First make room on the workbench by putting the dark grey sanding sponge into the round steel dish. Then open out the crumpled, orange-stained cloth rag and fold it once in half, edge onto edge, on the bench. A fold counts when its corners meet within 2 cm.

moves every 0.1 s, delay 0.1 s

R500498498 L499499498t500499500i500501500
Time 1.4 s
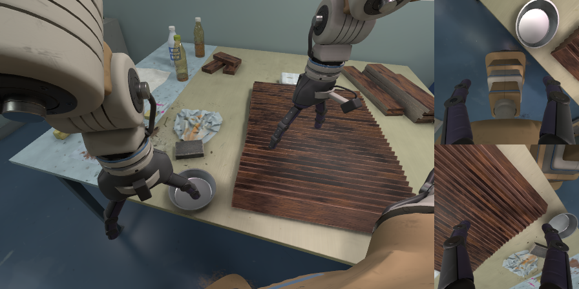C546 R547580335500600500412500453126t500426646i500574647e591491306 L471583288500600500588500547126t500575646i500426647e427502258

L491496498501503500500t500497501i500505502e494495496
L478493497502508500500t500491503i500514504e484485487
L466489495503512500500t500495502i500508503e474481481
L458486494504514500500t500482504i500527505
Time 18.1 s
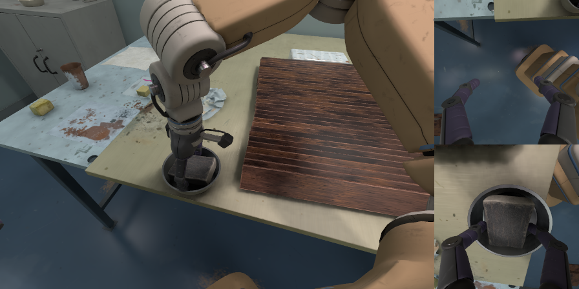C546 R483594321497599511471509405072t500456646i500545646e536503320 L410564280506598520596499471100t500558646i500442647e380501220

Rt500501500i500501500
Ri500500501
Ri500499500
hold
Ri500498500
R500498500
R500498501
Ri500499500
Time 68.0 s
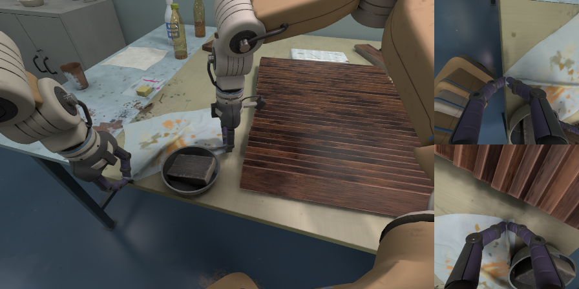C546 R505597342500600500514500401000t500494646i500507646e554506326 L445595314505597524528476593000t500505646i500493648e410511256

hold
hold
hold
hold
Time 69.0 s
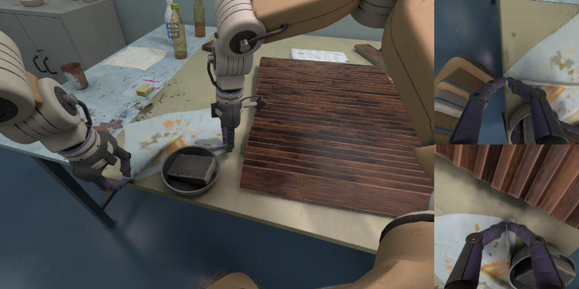C546 R505597342500600500514500401000t500494646i500507646e554506326 L445595314505597524528476593000t500506646i500493648e410511256

hold
hold
hold
hold
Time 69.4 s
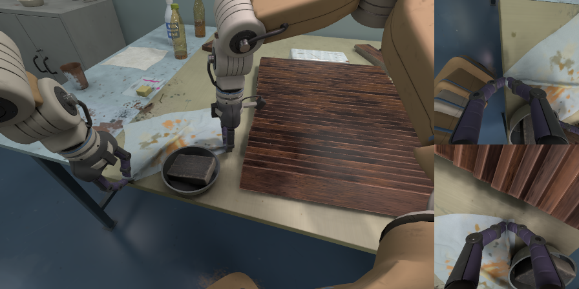C546 R505597342500600500514500401000t500494646i500507646e554506326 L445595314505597524528476593000t500506646i500493648e410511256

hold
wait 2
R500499499 L500498499
R499494503500499500500 L498493504500499502500
R497487509500498500500 L496488510501497503500
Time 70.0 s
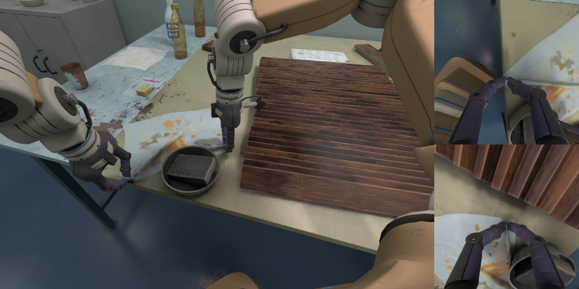C546 R505597342500600500514500401000t500493646i500507646e554506326 L445595314505597524528476593000t500505646i500493648e410511256

R496484515500495500500 L495485514501496501500
R495485520501492500500 L494483517502496499500
R494483521501491500500 L494480518503495499500
R494478518502492500500 L494475516503495499500
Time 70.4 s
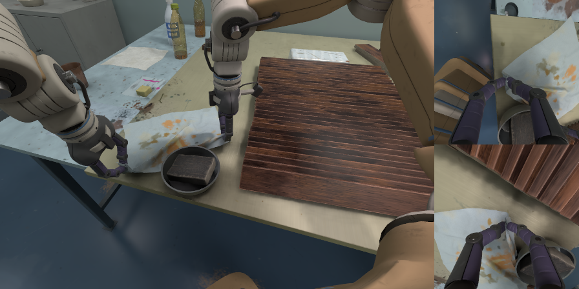C546 R504592349500600500522500402000t500493646i500507646e551504324 L443589321502597525524475594000t500505646i500493648e414508257

R497472513504493501500 L496468511504495499500
R499466508506494502500 L498460507504494498500
R500462504507494503500 L500457504504494498500
R500462501506495503500e505481485 L501458502504495498500
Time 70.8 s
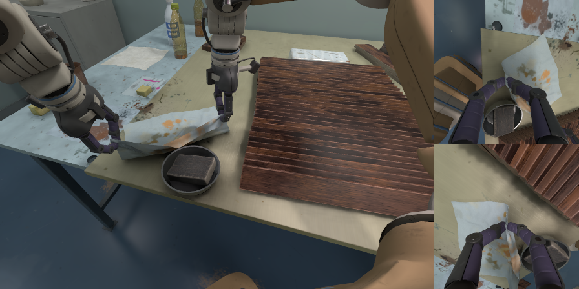C546 R502580356498600505532505406000t500493646i500507646e549499320 L441575327502595530515470594000t500505646i500493648e418503255

R501463500505496502500 L500460500504495498500
R500466499505497502500 L500464498503497499500
R501466498505498502500 L500464498503498499500
R502467497504498501500 L502466497503498499500
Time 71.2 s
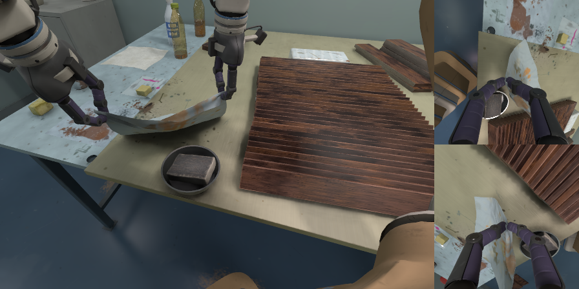C546 R502564357493599513538515409000t500494646i500507646e552490314 L442557328502593536508464593000t500505646i500493648e422496251

R501466497504498501500 L502465496503497499500
R501466497504498502500 L501465496503497499500e514486490
R502469496504498502500 L501468497503498499500e513486489
R501474496503499501500 L501473497503498499500
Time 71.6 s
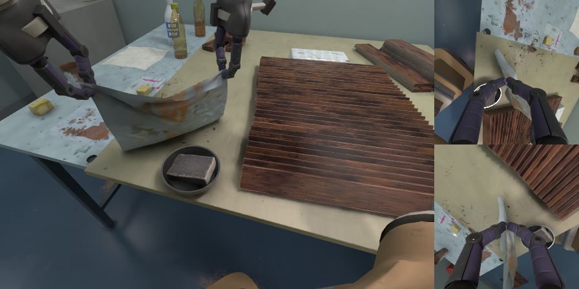C546 R503549356490598519540521411000t500494646i500507646e554484308 L442542327502592540504460592000t500505646i500493648e427489246

R500484498 L500483498
R499494499 L499494498
hold
R500499498
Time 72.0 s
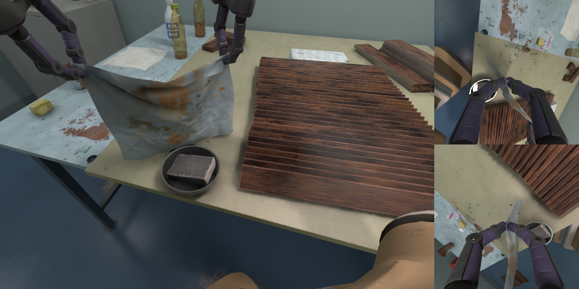C546 R503543356489597521541524412000t500494646i500507646e553482304 L443535327502591542502458591000t500505646i500493648e430487244

hold
hold
hold
L499500498
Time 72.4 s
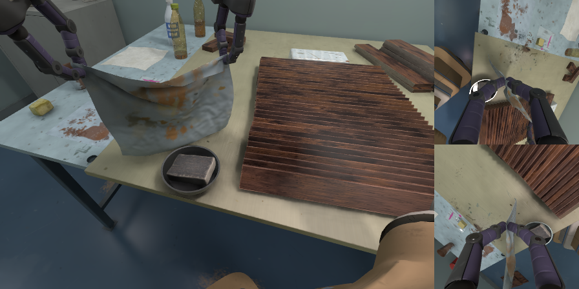C546 R503543356489597521541524412000t500494646i500507646e553482304 L443535327502591542502458591000t500505646i500493648e430487244

hold
hold
hold
hold
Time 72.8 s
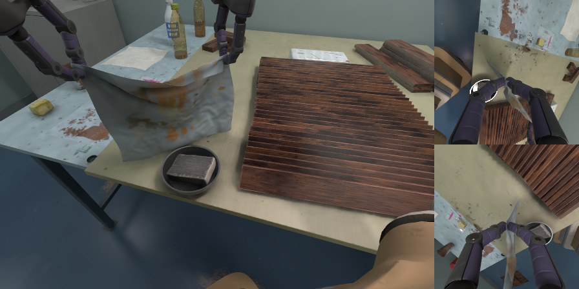C546 R503543356489597521541524412000t500494646i500507646e553482304 L442535327502591542502458591000t500505646i500493648e429487244

hold
hold
hold
hold
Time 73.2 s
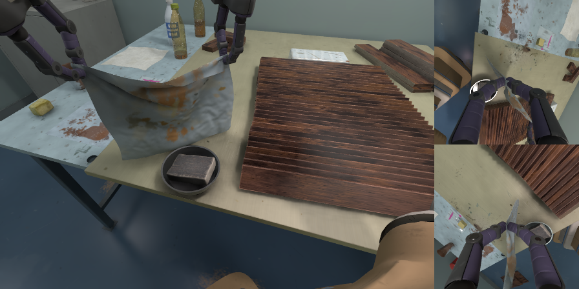C546 R503543356489597521541524412000t500494646i500507646e553482304 L442535327502591542502458591000t500505646i500493648e429487244

hold
hold
hold
hold
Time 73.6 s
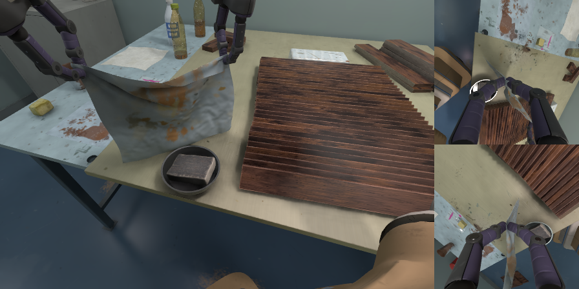C546 R503543356489597521541524412000t500494646i500507646e553482304 L442535327502591542502458591000t500505646i500493648e429487244

hold
hold
hold
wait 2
R501498507501499501500 L501498500
